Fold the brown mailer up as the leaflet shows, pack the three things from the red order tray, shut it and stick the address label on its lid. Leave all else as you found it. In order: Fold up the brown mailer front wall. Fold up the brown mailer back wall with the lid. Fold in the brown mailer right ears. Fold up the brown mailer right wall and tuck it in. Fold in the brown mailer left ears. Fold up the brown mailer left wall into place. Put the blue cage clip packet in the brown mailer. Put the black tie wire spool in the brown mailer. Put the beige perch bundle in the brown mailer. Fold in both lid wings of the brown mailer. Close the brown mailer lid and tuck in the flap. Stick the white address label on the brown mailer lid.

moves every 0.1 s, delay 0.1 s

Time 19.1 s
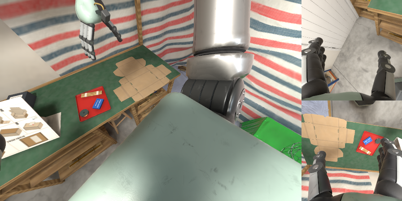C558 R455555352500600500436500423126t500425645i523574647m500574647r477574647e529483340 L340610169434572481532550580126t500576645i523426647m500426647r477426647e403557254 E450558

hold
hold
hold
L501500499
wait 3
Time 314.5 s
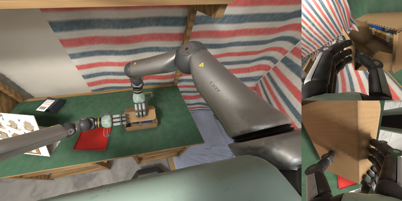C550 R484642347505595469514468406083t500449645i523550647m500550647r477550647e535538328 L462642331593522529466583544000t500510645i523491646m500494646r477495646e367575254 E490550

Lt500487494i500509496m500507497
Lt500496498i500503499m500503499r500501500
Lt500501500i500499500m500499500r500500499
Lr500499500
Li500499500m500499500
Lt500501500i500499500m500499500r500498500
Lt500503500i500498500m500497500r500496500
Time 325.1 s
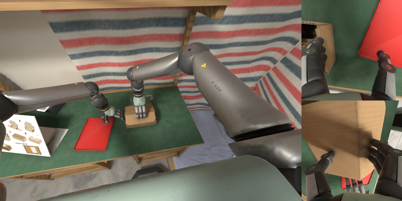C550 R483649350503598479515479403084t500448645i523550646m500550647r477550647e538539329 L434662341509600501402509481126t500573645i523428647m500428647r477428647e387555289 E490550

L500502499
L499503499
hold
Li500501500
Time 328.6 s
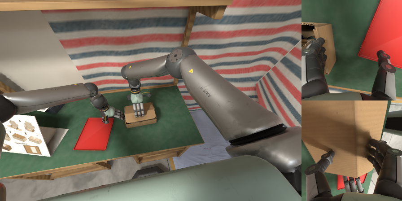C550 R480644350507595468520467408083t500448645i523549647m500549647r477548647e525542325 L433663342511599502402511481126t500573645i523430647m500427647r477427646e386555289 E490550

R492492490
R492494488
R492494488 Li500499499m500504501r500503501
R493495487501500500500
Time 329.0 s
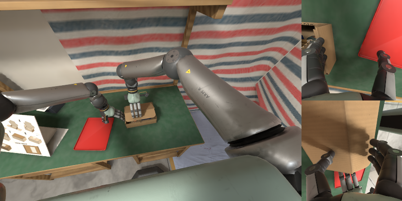C550 R476642346507594467520466408083t500448645i523550647m500550647r477549647e524540324 L433663342510599502402511481126t500573645i523429647m500427647r477428647e386555289 E490550

R495496487503500501500
R497497487505500501500 Lm500504501
R497497487506500501500
R498497492504500501500
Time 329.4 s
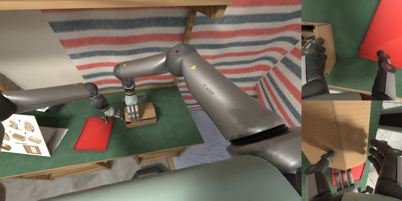C550 R473640341506596472520472406084t500447645i523550647m500550647r477549647e529538326 L433663342510599502402511481126t500573645i523429647m500428647r477428647e386555289 E490550

Rt500501500 Li500499500m500504501
hold
R501500499
R502500499501500501500
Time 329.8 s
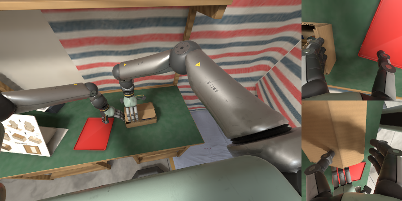C550 R472640340505597474520474406084t500448645i523550647m500550647r477549647e529537326 L433663342510599502402511481126t500573645i523429647m500428646r477428647e387555289 E490550

R502502498505500501500t500501500 Li500498499
R502503498509500502500
R501503498512500502500
R501503498511500502500 Lm500504502
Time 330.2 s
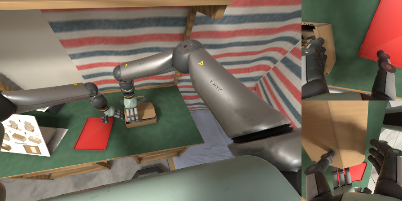C550 R473641340503599484521483404083t500448645i523550647m500550647r477549647e534536327 L433663342510599502402511481126t500573645i523429647m500428646r477428646e387555289 E490550

R501503500506500502500
R500502502503500501500
R501502501506500501500 Li500498500
R501503499510500502500r500501500 Li500499500
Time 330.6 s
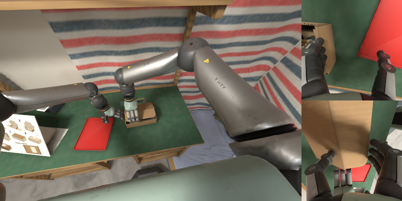C550 R472642340502600493521493402084t500448645i523550647m500550647r477550647e536535328 L433663342510599502402511481126t500573645i523428646m500428647r477428647e386555289 E490550

R501503499511500503500r500500499 Li500501500
R502504499511500503500
R502504500511500502500 Li500501500
R501504500510500502500i500499500
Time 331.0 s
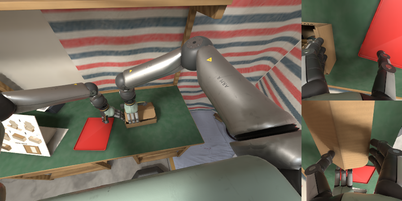C550 R472644340498600509521510403084t500449645i523551647m500551647r477551646e538535328 L433663342510599502402511481126t500573645i523428646m500428647r477428647e386555289 E490550

R500505500510500502500
R501505501510500502500
R501505502510500502500
R501505502508500502500
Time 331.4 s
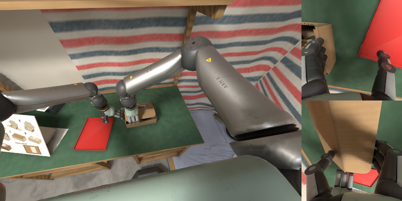C550 R472646341495597524520525405084t500449645i523550647m500550647r477550646e537535328 L433663342511599502402511481126t500573645i523428646m500428647r477428647e387555289 E490550

R501503501505500501500 Lm500504501
hold
hold
hold
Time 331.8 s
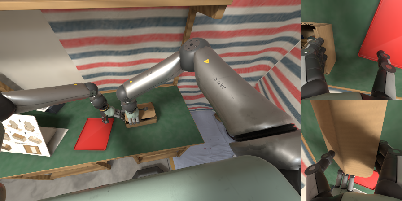C550 R472647342494595530520531407084t500449645i523550647m500550647r477550646e536536328 L433663342510599502402511481126t500573645i523428646m500428647r477428647e387555289 E490550

hold
R503495495499500500500
R505491491496500500500
R504490493491500499500
R502490497486500497500
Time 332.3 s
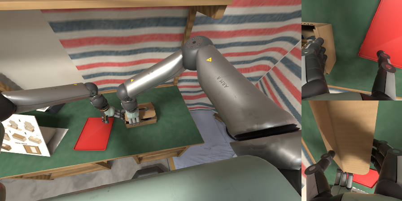C550 R473645339494597524520524405084t500449645i523550647m500550647r477550646e539534328 L433663342510599502402511481126t500573645i523428646m500428646r477428647e387555289 E490550

R501491500483500496500 Lr500502501
R500492501482500496500
R500493503482500497500
R500494504484500497500
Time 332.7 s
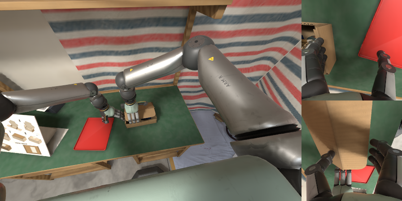C550 R473641340500600498521498402084t500449645i523550647m500550647r477550646e538535328 L433663342511599502402511481126t500573645i523428646m500428646r477428647e386555289 E490550

R500497504488500498500t500499500
R500500504494500499500
R500502503
R500503501502500500500 Lm500504502
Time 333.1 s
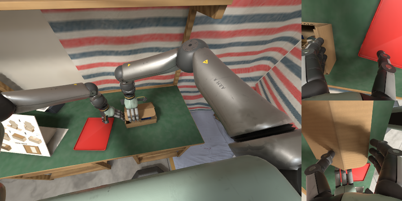C550 R473641341502599486521486403084t500448645i523550647m500550647r477550646e535537328 L433663342511599502402511481126t500573645i523428646m500428646r477428647e386555289 E490550

R501505499507500501500
R502506498510500502500
R502506498511500503500r500500501
R501506498511500503500
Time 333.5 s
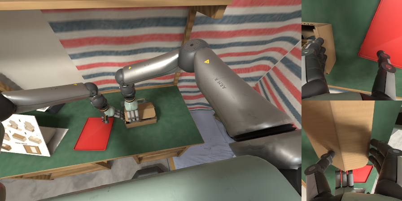C550 R473643341500600499521499402085t500448645i523551647m500551647r477551646e537537328 L433663342510599502402511481126t500573645i523428646m500428647r477428647e387555289 E490550

R501506498511500502500r500499501
R502507498510500502500
R502507499510500502500m500499500 Lm500504501
R502506499509500502500t500501500
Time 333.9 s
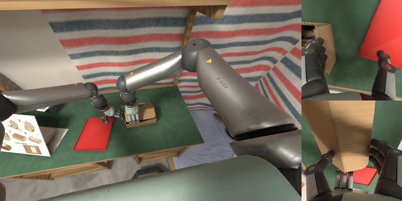C550 R473646341497599515521515403085t500448645i523550647m500550647r477550647e539537329 L433663342511599502402511481126t500573645i523428646m500428647r477428647e387555289 E490550

R501504498505500502500
R501502499502500501500
hold
hold
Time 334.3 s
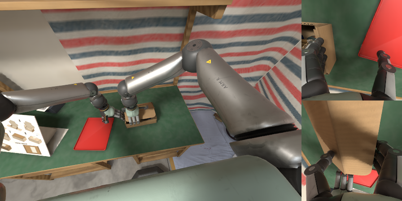C550 R473647341495598520520520404084t500448645i523550647m500550647r477550647e539537329 L433663342510599502402511481126t500573645i523428646m500428647r477428647e386555289 E490550

Ri500507499m500507499r500508499
Ri500504500m500504500r500505500
Rr500505500
Ri500502501m500502501r500503501 Lr500502500
hold
Ri500502500m500502500r500503500
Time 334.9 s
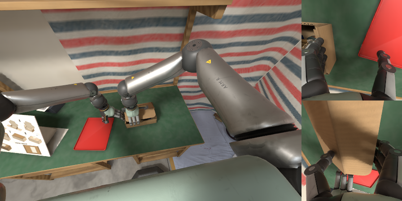C550 R473647341495598520520520404090t500448645i523556647m500556647r477558648e539537329 L433663342511599502402511481126t500573645i523428646m500428647r477428646e386555289 E490550

Ri500503500m500503500r500504500
hold
Rr500503500 Lr500502501
Ri500502500m500502500r500503500
Ri500502500m500502500r500503500
Ri500502500m500502500r500503500
Ri500502500m500502500r500503500
Ri500502500m500502500r500503500
Ri500502500m500502500r500503500
Ri500502500m500502500r500503499
Ri500502500m500502500r500504499
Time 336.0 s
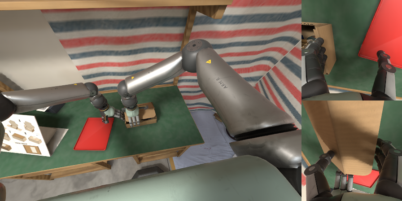C550 R473647341495598520520520404098t500447645i523563647m500563647r477570647e539537329 L433663342510599502402511481126t500573645i523428646m500428646r477428646e387555289 E490550

Ri500502500m500502500
Ri500502500m500502500
Ri500502500m500502500r500502500
Ri500502500m500502500r500502500
R500499500497500499500i500502500m500502500r500502500 L502503498499499502500
R498498501495500499500i500502500m500502500r500503499 L503504499499498502500
R498498501494500499500i500502500m500502500r500503499 L503504499
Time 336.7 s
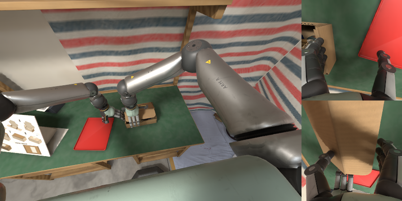C550 R472647341496599516521516404101t500448645i523567647m500567647r477573646e538537329 L434663342511599502403511480126t500573645i523428646m500428647r477428646e387555289 E490550

R498498501494500499500i500503500m500502500r500503499 Lr500502501
R498498502494500499500m500503500
R498499502495500499500i500503500r500502500 L502504499
R498499502495500499500i500503499m500503499
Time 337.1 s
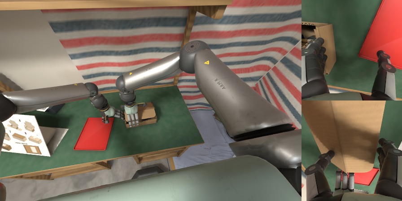C550 R471646342498600508521508402104t500448645i523570647m500570647r477577645e537538329 L434663342511599502403511480126t500573645i523429646m500428647r477428647e387555289 E490550

R499499502494500499500i500504499m500503499 Lr500501501
R499499502494500499500i500504499m500503499 Li500499500
R499499501494500499500
R498499501494500499500i500503499m500502500
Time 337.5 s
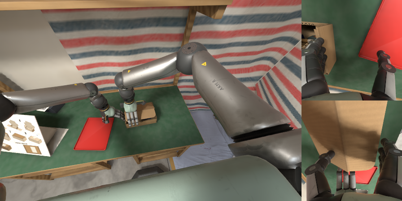C550 R470646343500600499521499402107t500448645i523575646m500573646r477577646e535539328 L434663342511599502403512480126t500573645i523428647m500428647r477428647e386555289 E490550

R498499501494500499500m500502500 Lm500503502
R498499501494500499500m500502500
R498499501495500499500i500501500m500503499
Li500499500
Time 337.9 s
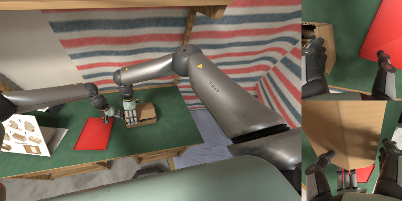C550 R469645343502600491520491403110t500448645i523577645m500576646r477577646e531540327 L434663342511599502403512480126t500573645i523428647m500428647r477428647e386555289 E490550

R501499500499500500500
hold
Li500501500
R501500499 Lm500504500
Lr500502500
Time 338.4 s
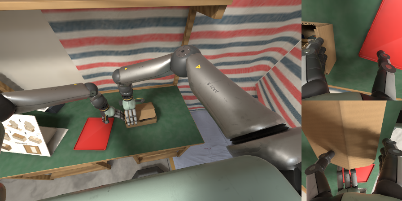C550 R469645343502600490520490403111t500448645i523577645m500577645r477577646e531541327 L434663342511599502403512480126t500573645i523428647m500428647r477428647e386555289 E490550

R501501500
R500501503499500500500 Lm500503501
R500502504498500500500 Lr500501500
R501502504498500500500
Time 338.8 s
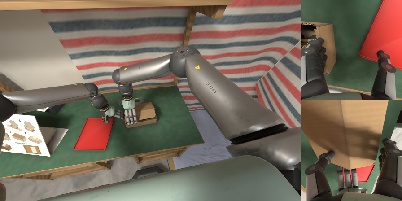C550 R468646344502599489520489403111t500448645i523577645m500577645r477577646e530541327 L434663342511599503403511480126t500573645i523428646m500428646r477428646e387555289 E490550

R501502503
R501503502501500500500
R501503501503500500500
R501503501504500501500r500500499
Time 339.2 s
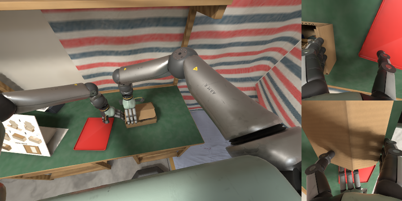C550 R468647345502599490520490403111t500449645i523577645m500578645r477578645e529542327 L434663342511599502403511480126t500573645i523428646m500428646r477428646e387555289 E490550

R501504502504500501500r500502499 Lm500503502
R501504502505500501500m500499501r500502499 Lr500501501
R501504503505500501500m500497502r500499500 Li500500501
R501504503505500501500m500495503
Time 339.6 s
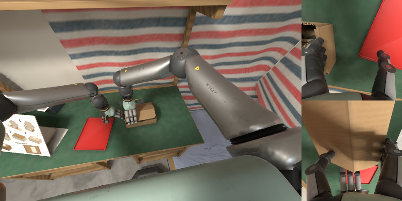C550 R468648347500600497521497402113t500449645i523579645m500579645r477580644e531542327 L434663342511599502403511480126t500573645i523428646m500428647r477428647e387555289 E490550

R501504504505500501500i500497501m500493503r500497501 L502504499
R501504504505500501500 Li500501500r500502501
R501504504504500501500
R501505505504500501500
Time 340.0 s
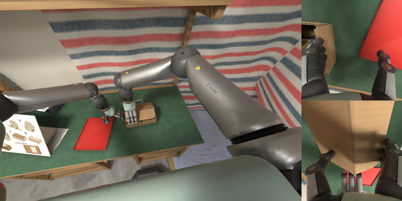C550 R468650348499600504521504402112t500449645i523578645m500578645r477579644e531542328 L434663342511599502403511480126t500573645i523428647m500428647r477428647e387555290 E490550

R500505506504500501500
R500504506503500501500 Li500501500
R500503505502500501500m500499500r500498502 L501504498499500503500m500503501
R500502503m500500499r500497502
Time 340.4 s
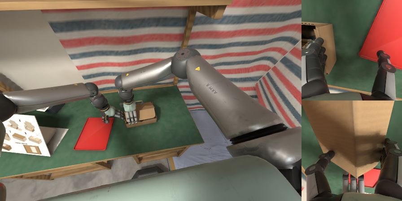C550 R467652350498600509521509403112t500448645i523578645m500579645r477579644e532543328 L434663342511599503403511479126t500573645i523428646m500428647r477428647e386555289 E490550

Ri500496502 Lr500502500
Rm500497501r500493503
Ri500496502m500496502
R501501502r500493503 Lm500504501
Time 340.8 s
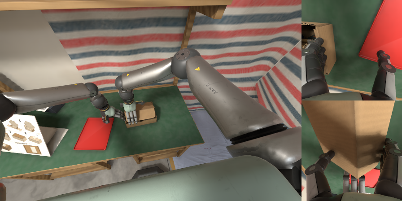C550 R467652350498600509521509403112t500448645i523578645m500578644r477578645e532543328 L434663342511599503403511479126t500573645i523427646m500427647r477428646e386555289 E490550

R500502504501500500500
R500503506 Lr500502501
R500504506501500500500 Li500502501m500504501
R500504507
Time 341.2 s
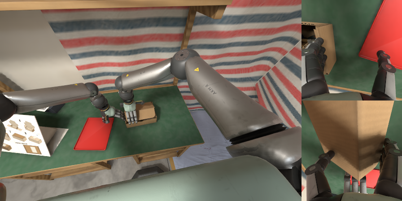C550 R467653351498599510521511403112t500448645i523578645m500578645r477578645e531544328 L434663342511599503403511479126t500573645i523427646m500427646r477428646e387555289 E490550

R499504507
R499504507500500500500
R500504507
R500504507i500500499m500500501r500500499
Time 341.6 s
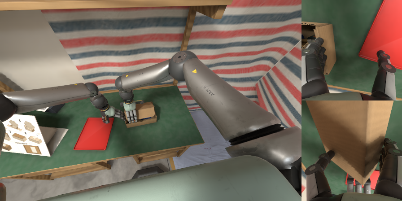C550 R466654354498599511522511403111t500448645i523577645m500577645r477577646e530545327 L434663342511599503403511479126t500573645i523427646m500428646r477428646e387555289 E490550

R500504507499500500500r500501499
R500504507498500500500r500502499
R500504507498500500500i500498501m500497501 Li500503501m500504502
R500503506i500497502m500499500r500497501
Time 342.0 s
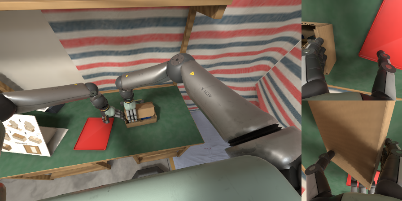C550 R466656357498600509522509403114t500448645i523579644m500580645r477580644e528547326 L434663342511599503403511479126t500573645i523427646m500428646r477428646e387555289 E490550

R500502504498500500500m500500499r500494502
R500501503
R501501502i500498501m500497501r500498501 Lm500505501
Ri500497502m500494503r500497502 Lr500502501
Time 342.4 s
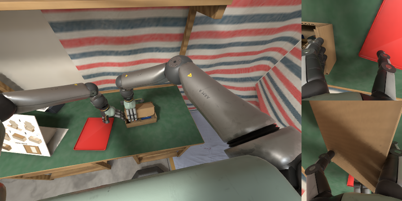C550 R465657358498600508522508403113t500448645i523579644m500579644r477578644e527548326 L434663342511599503403511479126t500573645i523428646m500428646r477428647e387555289 E490550

Ri500496502 Li500503501
hold
Ri500495502m500495502r500496502 Lm500504502r500502501
Rm500496502
Ri500496502
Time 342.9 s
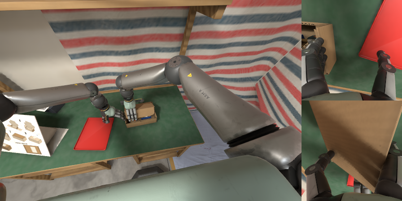C550 R465657358498600508522508403111t500448645i523576646m500576646r477577646e527548326 L434663342511599503403511479126t500573645i523428646m500428647r477428647e387555289 E490550

R501500501501500500500i500497501m500498501r500498501
Ri500499501m500499501r500499501
R501500501501500500500i500501500m500501500r500501500
Rm500501499r500501499
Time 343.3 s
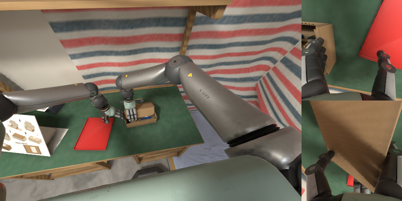C550 R465657358498600509522509403111t500448645i523577646m500577646r477577646e527548326 L434663342511599503403511479126t500573645i523428646m500428647r477428647e387555289 E490550

Ri500501499r500501498
hold
Rt500507499i500499500r500499500
Rt500521500i500497501m500497501r500497502
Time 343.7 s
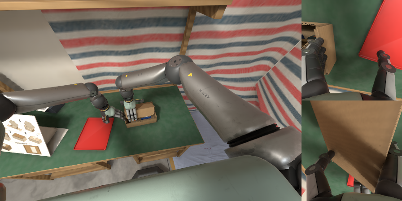C550 R465657358498600509522509403113t500448645i523579644m500579644r477579644e527548326 L434663342511599503403512479126t500573645i523428646m500428647r477428647e387555289 E490550

Ri500495503m500495503r500494504
Ri500493503m500494503
R502501498i500492504m500493504r500494504 Lm500504501
Ri500492503m500493503r500494503
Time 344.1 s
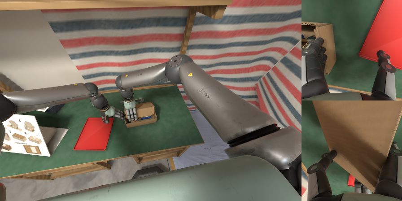C550 R465656358497599510522511403105t500454646i523577645m500577645r477578645e527547326 L434663342511599503403511479126t500573645i523428647m500428647r477428647e387555289 E490550

Rt500515499i500495502m500495502
Ri500498500m500498500r500499499 Lr500502500
hold
hold
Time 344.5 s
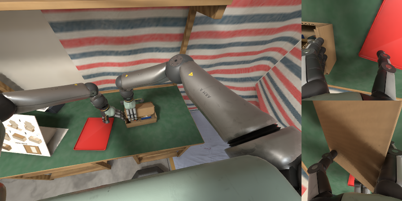C550 R465656358497599511522511403101t500455646i523574646m500574647r477575646e528547326 L434663342511599503403511479126t500573645i523428647m500428646r477428647e387555289 E490550

Ri500504499m500504499r500503499 L501504498
Ri500505499m500506498r500504499 Lm500503502
Ri500504499m500506498
Rm500501499r500501500
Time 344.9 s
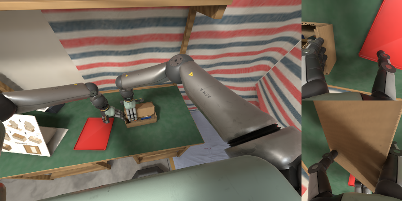C550 R465656359497599511522511403107t500456646i523581644m500581644r477580644e528547326 L434663342511599503403511479126t500573645i523428646m500428647r477428646e387555289 E490550

Ri500496501m500496501r500496502 Lr500501501
Ri500495502r500492504 Li500503502
Lm500504501
R502502496
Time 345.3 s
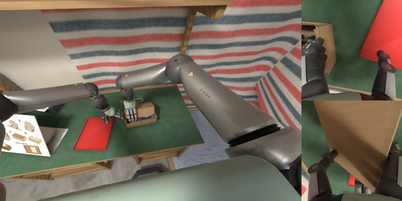C550 R465656359497599511522511403106t500456646i523580644m500579644r477580645e528547326 L434663342511599503403512479126t500573645i523428647m500428647r477428647e387555289 E490550

R502502495499500500500 Li500503501
R503503494m500498501e498499499
R503502494i500497501r500496502
R503502494499500499500
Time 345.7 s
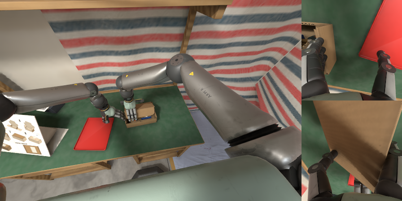C550 R465656358497599512522512403105t500456646i523578645m500578644r477578645e528546326 L434663342511599502403512479126t500573645i523428647m500428647r477428647e387555289 E490550

R503502494m500498501
R503502494499500500500m500497501
R503502494
Li500503500
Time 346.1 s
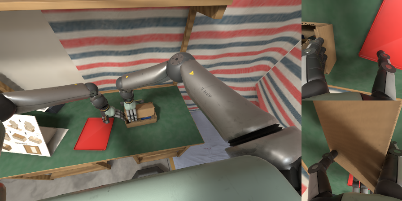C550 R466656357496599513522514403103t500456646i523577645m500577645r477578646e529546326 L434663342511599503403512479126t500573645i523428647m500428647r477428647e387555289 E490550

hold
Lm500503500
hold
Li500503501
Lm500503501
R502502497 Lr500501500
R502502497497500499500
